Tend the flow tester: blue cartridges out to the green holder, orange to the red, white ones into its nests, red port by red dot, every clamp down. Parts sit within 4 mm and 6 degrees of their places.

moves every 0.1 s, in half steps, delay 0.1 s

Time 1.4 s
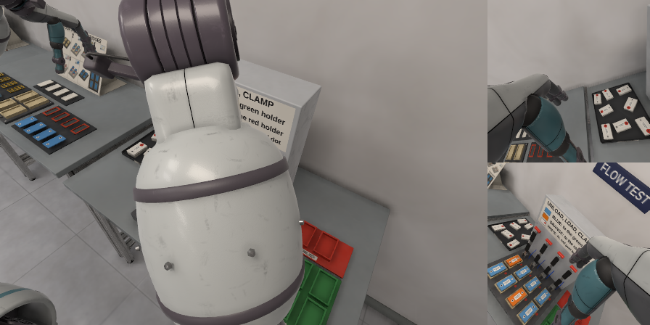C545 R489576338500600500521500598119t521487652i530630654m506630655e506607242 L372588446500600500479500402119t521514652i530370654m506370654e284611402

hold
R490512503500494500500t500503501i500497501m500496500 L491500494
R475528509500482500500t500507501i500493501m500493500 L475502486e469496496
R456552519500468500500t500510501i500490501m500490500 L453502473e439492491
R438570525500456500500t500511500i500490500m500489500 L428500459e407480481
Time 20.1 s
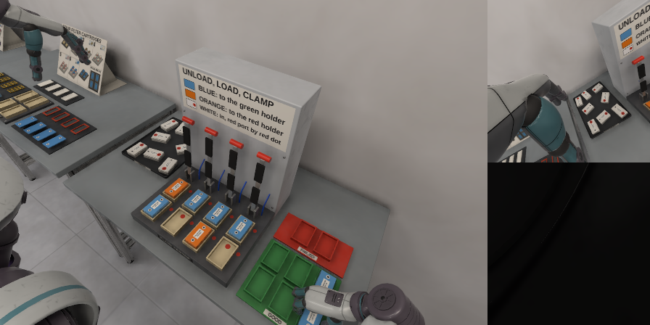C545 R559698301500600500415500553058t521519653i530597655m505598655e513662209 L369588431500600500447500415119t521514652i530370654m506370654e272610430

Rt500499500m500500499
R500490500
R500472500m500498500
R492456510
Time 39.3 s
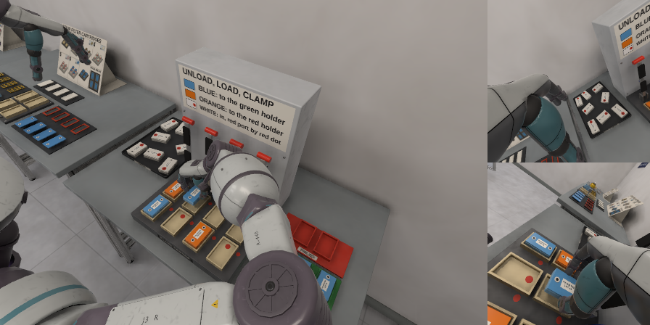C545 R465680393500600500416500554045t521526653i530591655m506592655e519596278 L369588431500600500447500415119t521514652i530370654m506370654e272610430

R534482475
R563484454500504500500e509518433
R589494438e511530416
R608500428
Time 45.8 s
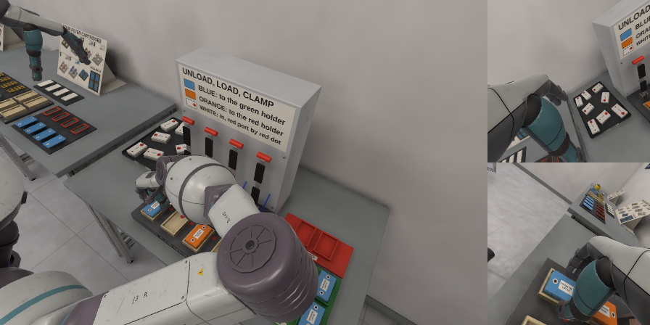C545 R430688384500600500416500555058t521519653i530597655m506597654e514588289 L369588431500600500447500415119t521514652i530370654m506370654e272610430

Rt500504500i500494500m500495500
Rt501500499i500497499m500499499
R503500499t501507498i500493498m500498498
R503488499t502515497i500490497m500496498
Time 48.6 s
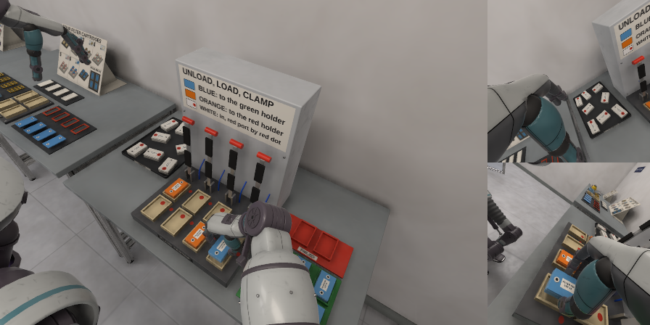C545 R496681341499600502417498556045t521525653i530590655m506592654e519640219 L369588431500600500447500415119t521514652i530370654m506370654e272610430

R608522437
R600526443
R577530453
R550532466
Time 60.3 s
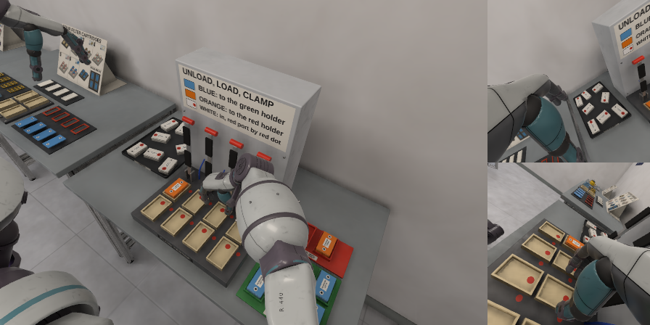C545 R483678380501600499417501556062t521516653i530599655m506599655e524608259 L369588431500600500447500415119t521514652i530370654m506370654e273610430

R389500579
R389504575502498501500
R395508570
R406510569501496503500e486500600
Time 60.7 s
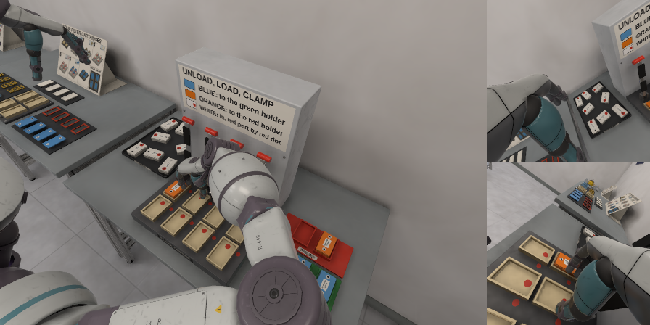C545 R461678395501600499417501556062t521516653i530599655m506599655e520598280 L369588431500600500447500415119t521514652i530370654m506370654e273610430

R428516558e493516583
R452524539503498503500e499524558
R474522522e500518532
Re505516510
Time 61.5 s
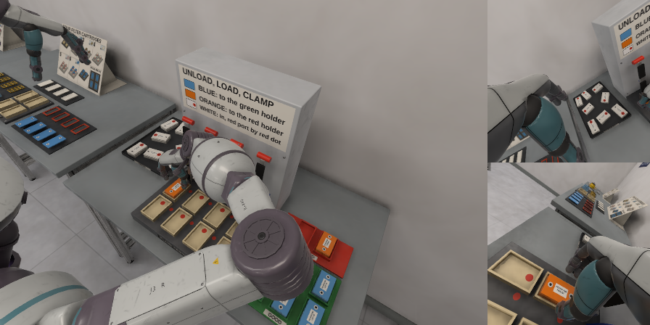C545 R444682407500600500416500554062t521516653i530599655m506599655e518599298 L369588431500600500447500415119t521514652i530370654m506370654e273610430

R500520500
R499536497t500502500i500498500m500498500
R500540496t500505500i500495500m500495500
R500534496t500509500i500491500m500491500
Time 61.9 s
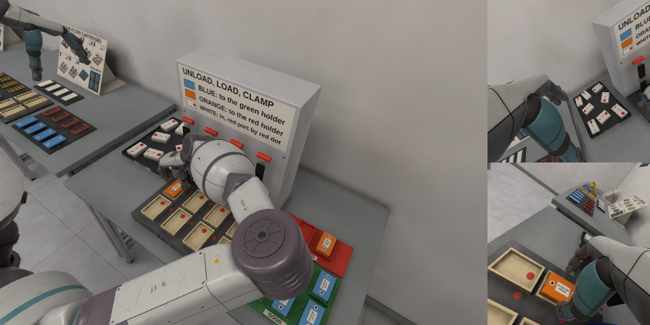C545 R444686406500600500416500554062t521517653i530599655m506599655e518601299 L369588431500600500447500415119t521514652i530370654m506370654e273610430

Rt500511500i500489500m500490500
R501508498t500510500i500494500m500495500
Rt500499500i500498500m500499500
R501502498t501505499i500494499m500497499
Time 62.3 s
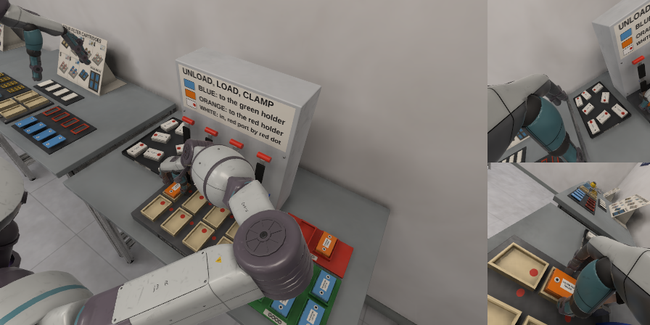C545 R444690406500600501416499554047t521524654i530591655m506592655e519602300 L369588431500600500447500415119t521514652i530370654m506370654e272610430

R500488500t501512497i499490497m500495498
R500472500t502518496i499487497m501493498
R500454500
R499448497t502518497i500487498m500493499
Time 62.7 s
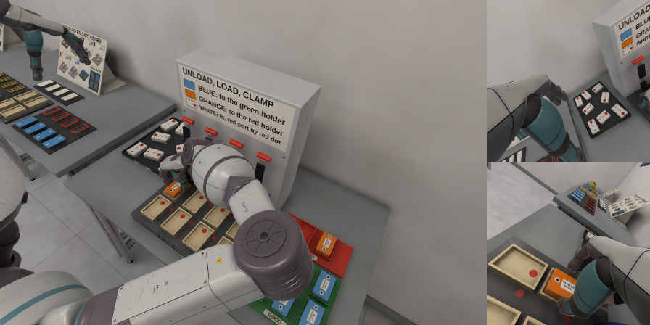C545 R444688406500600500416499554045t521525653i530590654m506591654e518602299 L369588431500600500447500415119t521514652i530370654m506370654e273610430

R499464497
R500484500t501518497
R502500501498500499500
hold
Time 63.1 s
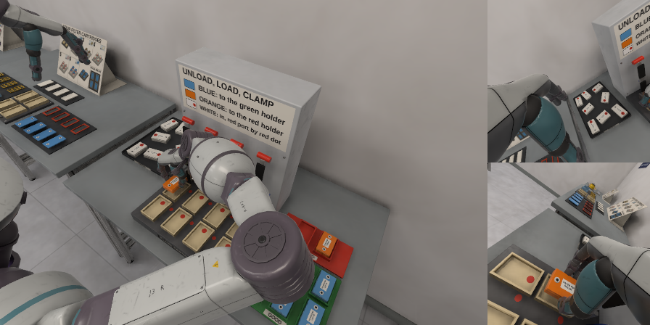C545 R444680405500600500416500554045t521525653i530589655m505590655e518599297 L369588431500600500447500415119t521514652i530370654m506370654e273610430

hold
R518492488
R540484470
R574486448500502500500
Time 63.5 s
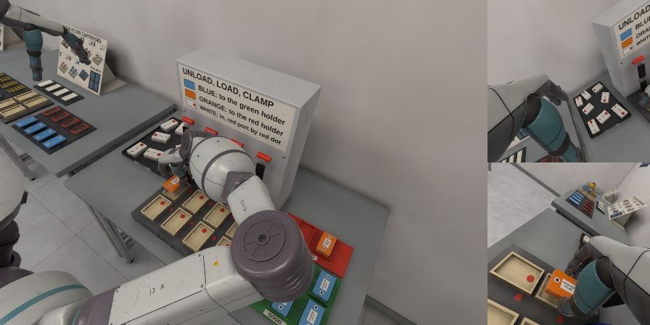C545 R445680405500600500416500554045t521525653i530589655m505590655e518599296 L369588431500600500447500415119t521514652i530370654m506370654e273610430

R601494430
R617500421500502500500
R619502420
R616502423
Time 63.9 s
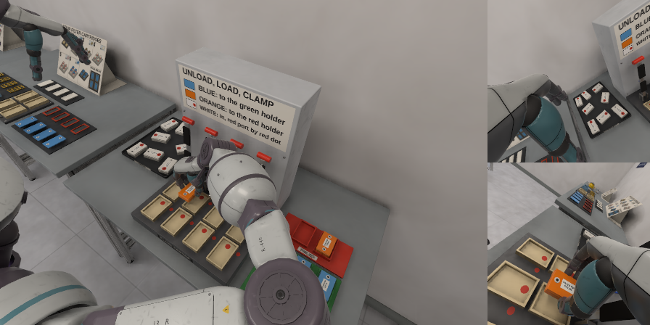C545 R463678393500600501417500555045t521524653i530589655m505590655e524606276 L369588431500600500447500415119t521514652i530370654m506370654e272610430

R615500425498498499500
R617498428
R621500427
R623500428
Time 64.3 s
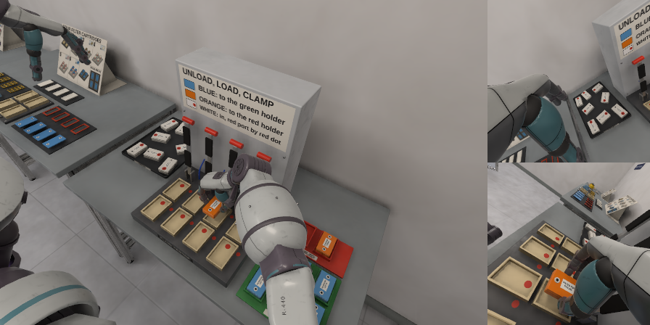C545 R487678377500600501416499555045t521524653i530589655m505590655e526617255 L369588431500600500447500415119t521514652i530370654m506370654e272610430

R625500429
R622500436
R621502444
R627504462
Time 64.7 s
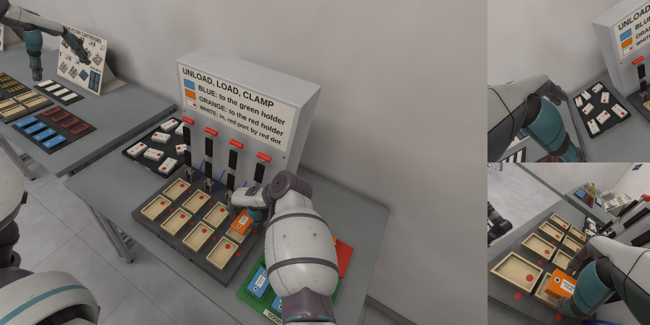C545 R512678363499600501416499555045t521524653i530589655m505590655e525625241 L369588431500600500447500415119t521514652i530370654m506370654e273610430

R635506480
R639514503
R637524524
R625532543
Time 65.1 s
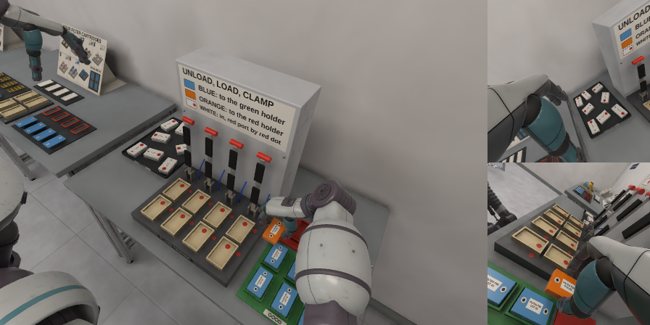C545 R538680358499600501416499555045t521524653i530589655m505590655e526626243 L369588431500600500447500415119t521514652i530370654m506370654e272610430

R612536555e515490609
R587540551e511500597
R560542539e508510572
R532536523
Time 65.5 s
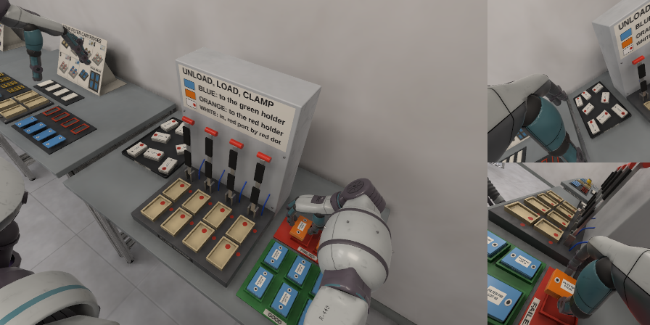C545 R561687367499600500416499555045t521524653i530589655m505590655e528624262 L369588431500600500447500415119t521514652i530370654m506370654e273610430

R511528511
R500516504
hold
hold
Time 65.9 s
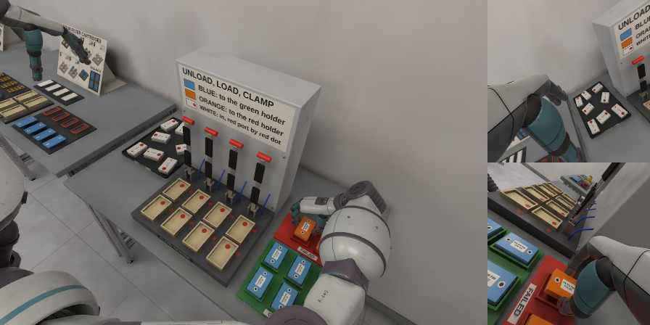C545 R565693370500600500416500555045t521524653i530589655m505590655e529626268 L369588431500600500447500415119t521514652i530370654m506370654e273610430

hold
R501510498
R500520496t501514497i500491498m500495498
R501528496t500505499i500497499m500498499
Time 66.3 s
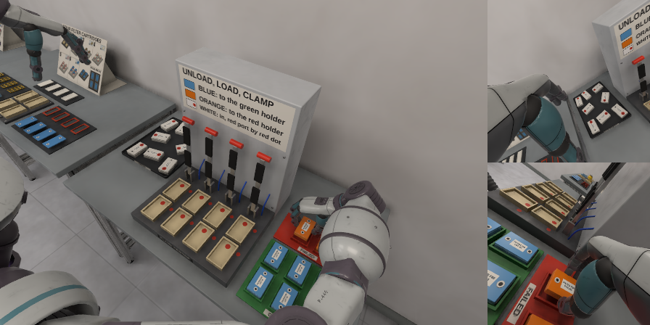C545 R565694370500600500416500555045t521524653i530589655m505590655e529626268 L369588431500600500447500415119t521514652i530370654m506370654e272610430

R503526499t500499500i500501500m500501500
R502518501
Ri500501500m500501500
R500504500t500499500i500501500m500502501
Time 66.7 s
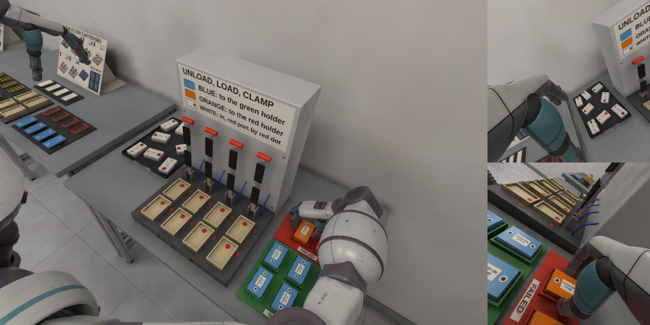C545 R565698369500600500416500555048t521522653i530591655m505590654e529628268 L369588431500600500447500415119t521514652i530370654m506370654e273610430

Rt500498500i500503500m500505501
Rt500494500i500507500m500509501
Rt500493500i500508500m500512501
Rt500496500m500511501
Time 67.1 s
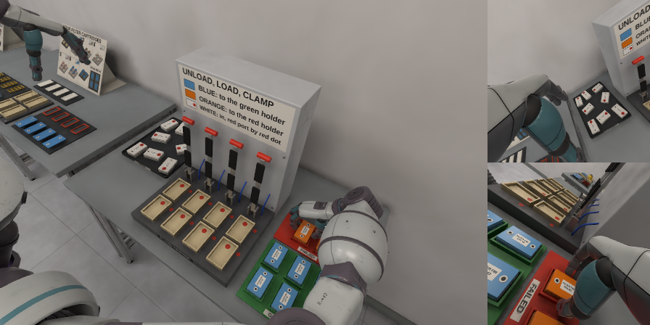C545 R565698369500600501416500555053t521520653i530594655m506593654e529628267 L369588431500600500447500415119t521514652i530370654m506370654e273610430

Rt500499500i500502500m500502500
R500490500t500501500m500498500 L503510508t500497501i500503501m500503500
R500474500 L511526521t500494501i500507501m500507500
R500462500 L523548546500502500500t500491501i500510501m500510500
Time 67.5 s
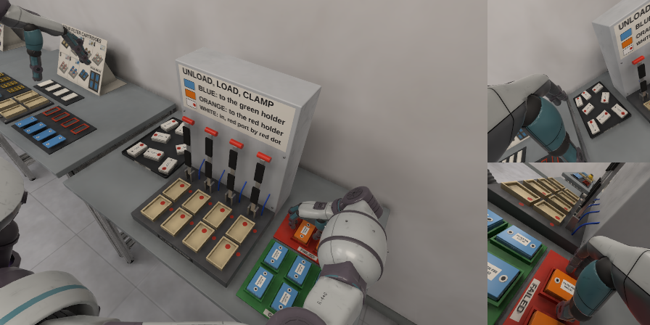C545 R565698369500600500416500555064t521516653i530599655m505601655e529628268 L369588431500600500447500415119t521513652i530371654m506370654e272610430

R499464497 L535570565t500489500i500510500m500511500
R498470493 L542586579500504500500t500490500i500509500m500510500
R498472488500502500500 L547594583500504500500t500495501i500502500m500502500e497548512
R497470481500506500500 L546594585501504498500t500499500m500501500e496546509
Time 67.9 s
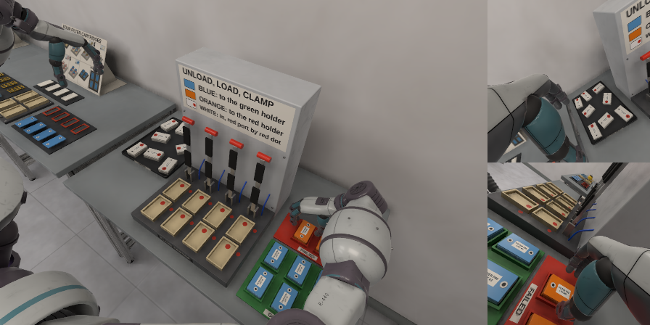C545 R565691368500600500416500555063t521516653i530599655m505600655e529625266 L375601443500600500446500416096t522500653i530384655m506383654e272618433

R492470471499508502500 L545596587t500498500i500502500m500502500e500548511
R490470464499510502500 L542594590501504498500t500493500i500504500e502548512
R488472461500510500500 L543592592t500487501i500508501m500505500e506544511
R488474459500512500500 L540592589503504499500t500501500i500500499m500501500e509542510
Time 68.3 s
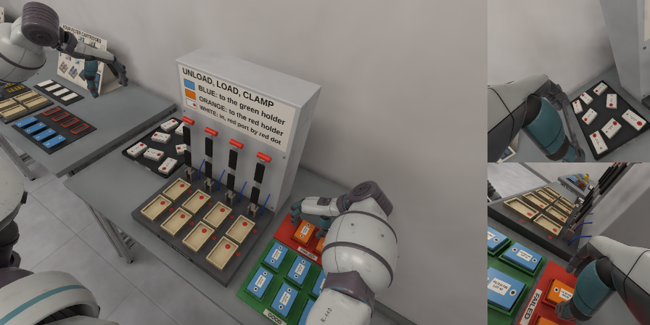C545 R563685363500600500419500559063t521516653i530599655m505600655e528624259 L385620460500600499443499418090t522496653i530387655m506386654e273628435

R488480454499512502500 L535598585i500498499e509544510
R489476457499512502500 L532598582503504499500i500497499e507544509
R487480456500512500500e490516442 L532602582i500499500e510540508
R488484459500510500500e489512446 L534602582501502498500
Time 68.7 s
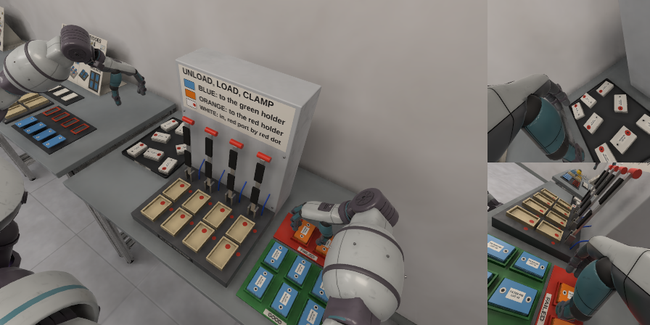C545 R561680355500600500424500566063t521516653i530599655m505600655e527626246 L392639478499600500441499419089t522496654i530387654m506387654e275636437

R492482467500510500500 L541596581501504496500
R493490469499508502500 L542604579
R493488474499508502500 L546604580503502499500
R494488478499506502500 L546602580503502499500
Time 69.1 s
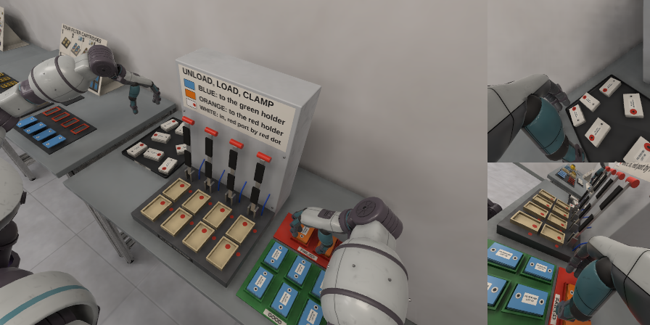C545 R559677347501600500429501571063t521516653i530599655m505600655e525629237 L399660494500600499439499421090t522497654i530387654m506387654e280644440

R495490481500506500500 L543602581503504499500e546538514
R498492484 L538598579e544530513
R497496486500502500500 L529592574503502499500
R497498490499502502500 L522576558
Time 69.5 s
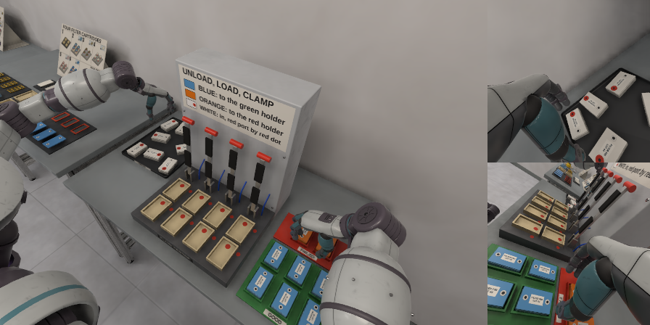C545 R558675343501600500432500574063t521516653i530599655m505600655e523631232 L408680510499600499438499422090t522497654i530387654m506387654e290651443

L516556536
L508532518
L502514505
hold
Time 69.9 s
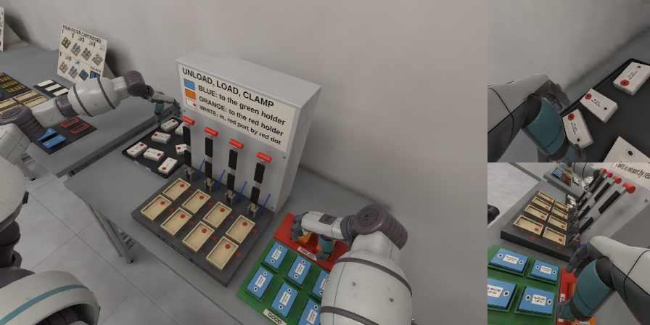C545 R558675342500600500433500574063t521516653i530599655m505600655e523632231 L411693519500600499437499422090t522497654i530387654m506387654e295657444

hold
hold
L499516502
L498530506
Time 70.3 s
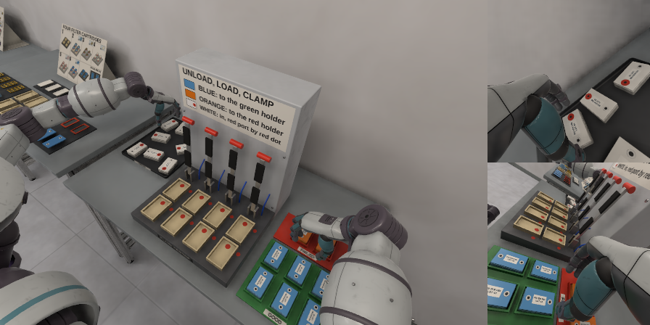C545 R558675342500600500433500574063t521516653i530599655m505600655e523632231 L411693519500600500437500422090t522497654i530387654m506387654e295657444

L496534505
L499526502i500503500m500502500
L500518500t500496500i500506500m500505500
L500510500t500493500i500509500m500509500
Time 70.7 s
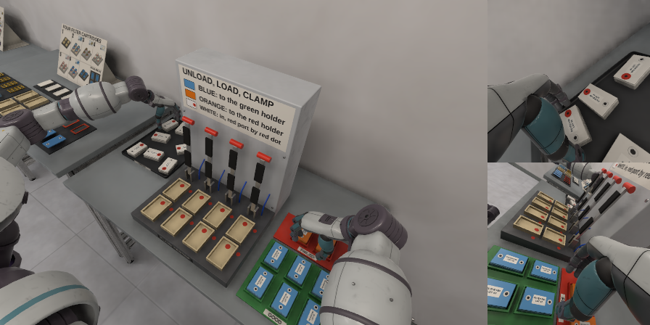C545 R558675342500600500433500574063t521516653i530599655m505600655e523632231 L411699520500600500437500422089t522497654i530388654m506387654e295659444

L500504500t500490500i500506500m500510500
Lt500491500i500506500m500505500
Lt500499500i500502500m500501500
L500498500t500492500i500507500m500502499
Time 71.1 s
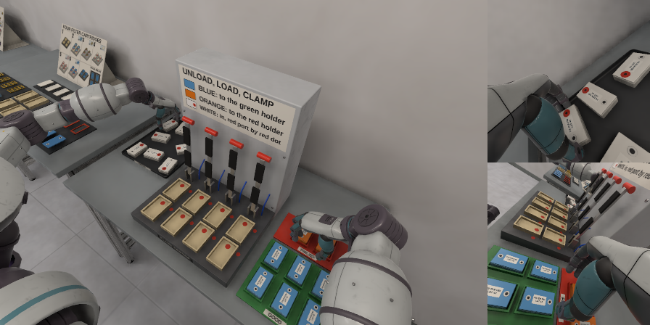C545 R558674342500600500433500574063t521516653i530599655m505600655e523632231 L411700520500600500437500422076t522492653i530395654m506395655e295660444

L500486500t500485500i500511500m500505499
L502470501t500482499i500512499m500506499e502482501
L500454500t501481499i500512499m500507499e502478501
L499450497e503474503
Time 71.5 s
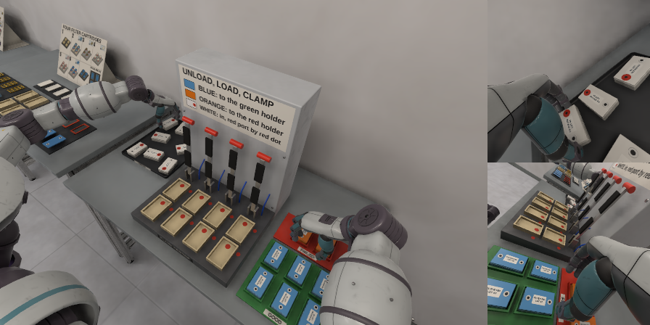C545 R558674342500600500433500574063t521516653i530599655m505600655e523632231 L411696520500600500437500422075t521491653i530396654m506395654e295659444

L499468497
hold
L500498500
R500500500 L500500500
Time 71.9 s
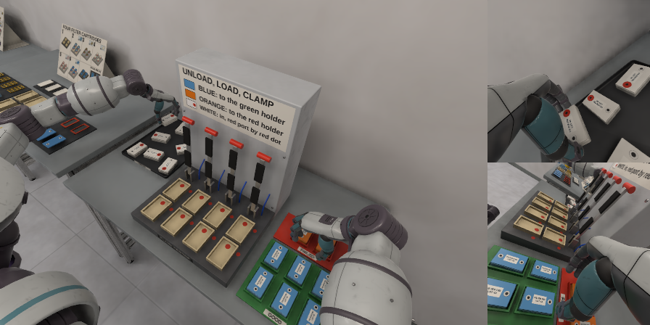C545 R558675342500600500433500574063t521516653i530599655m505600655e523632231 L411691519500600500437500422075t521491653i530396654m506396654e295655444

hold
L500494489
L500486468
L500478435
L501474399500498500500
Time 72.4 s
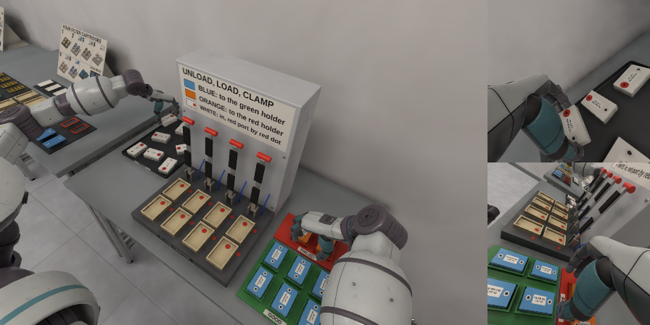C545 R558675342500600500433500574063t521516653i530599655m505600655e523632231 L411690517500600500437500422075t521491653i530396654m506396654e294655444

L506476376e463490490
L511478367498498499500e473490492
L514484366497498501500e483490495
L515492364497496501500e488494497
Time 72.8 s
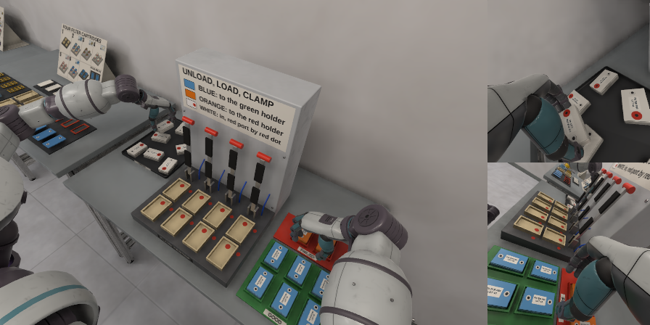C545 R558674342500600500433500574063t521516653i530599655m505600655e523632231 L412685494501600501438501421075t521491653i530396654m506396654e286654442

L516494362e500494500
L517488358497498501500e507492503
L521484360497498501500e525490508
L527484365497496501500e542488512
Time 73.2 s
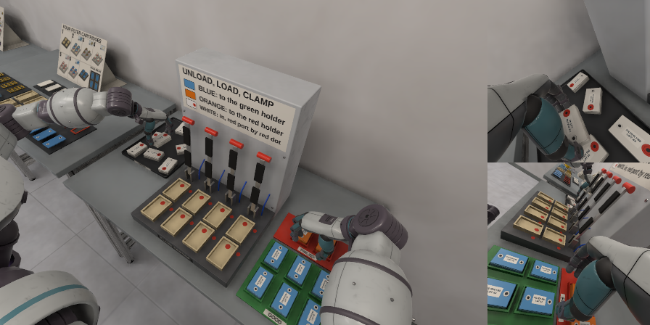C545 R558674342500600500433500574063t521516653i530599655m505600655e523632231 L415683467501600501440501420075t521491653i530396654m506396654e285652441

L534484369e554484515
L537490368497498501500
L539492367499498502500
L543494364499496502500
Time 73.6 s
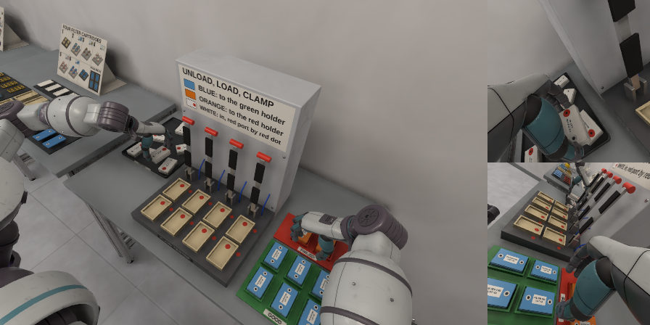C545 R558675342500600500433500574063t521516653i530599655m505600655e523632231 L421680440501600501442501418075t521491653i530396654m506396654e294650444

L551494365e619482515
L559492371497498503500e631478511
L568490376e639448501
L574492377499498502500e639404490
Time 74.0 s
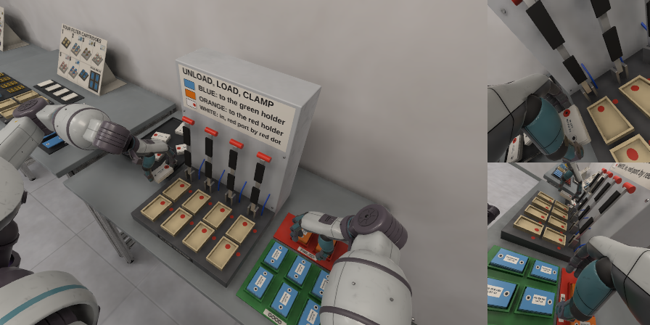C545 R558674342500600500433500574063t521516653i530599655m505600655e523632231 L431679413501600501444501417075t521491653i530396654m506396654e317648447

L578494378e639394479
L581500381500498500500e642404466
L585502387e641408452
L588500391e640416439
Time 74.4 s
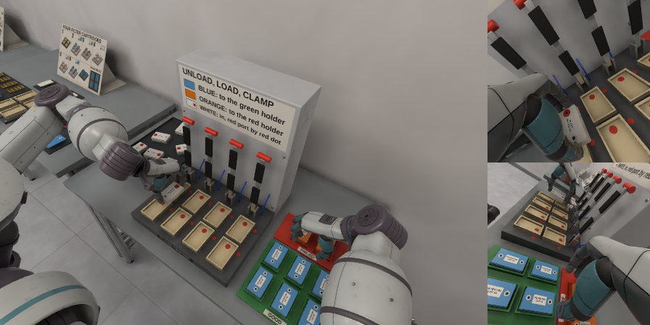C545 R558675342500600500433500574063t521516653i530599655m505600655e523632231 L446678389500600501445500416075t522491653i530396654m506396654e346629443

L589500393498498499500e640450435
L589506395e631460429
L577510412e605452430
L558518435e578470443
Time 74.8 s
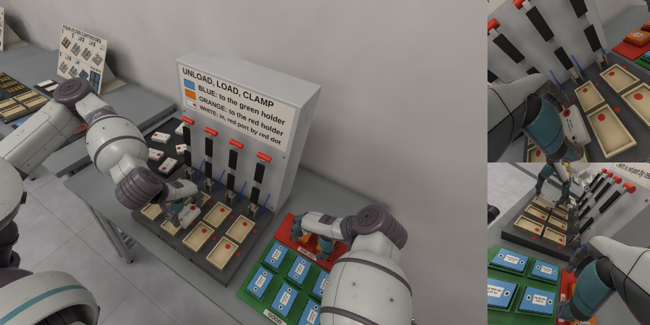C545 R558675342500600500433500574063t521516653i530599655m505600655e523632231 L464679367500600500447500416075t522491653i530396654m506396654e374616430

L533524459
L514528482
L503520497
hold
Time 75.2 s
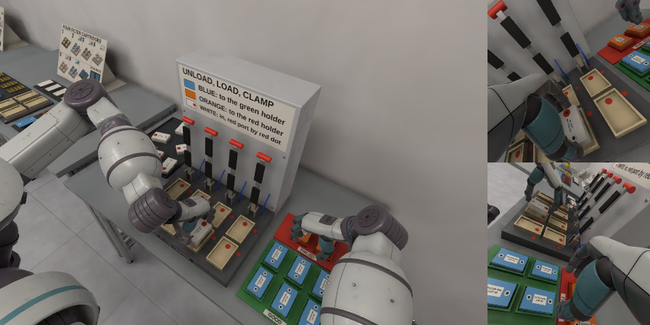C545 R558675342500600500433500574063t521516653i530599655m505600655e523632231 L473683357500600500446500416075t522491653i530396654m506396654e386614423

hold
hold
L497508501
L497518503502498501500t502486500i499509500m500505500
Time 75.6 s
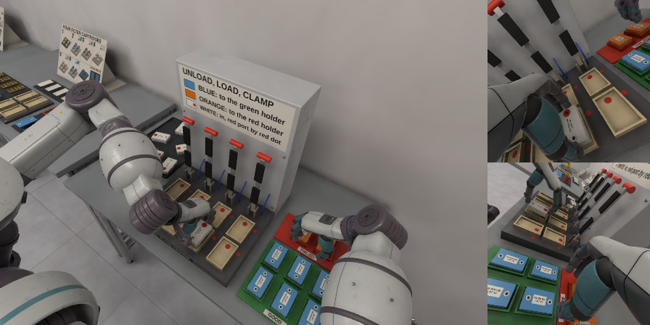C545 R558674342500600500433500574063t521516653i530599655m505600655e523632231 L473684357500600500446500416075t522491653i530396654m506396654e386615423

L497526503t501495500i500503500m500502500
L500524500t499500500i500499500m500499500
L501516498t499501500
Li500499500m500499500
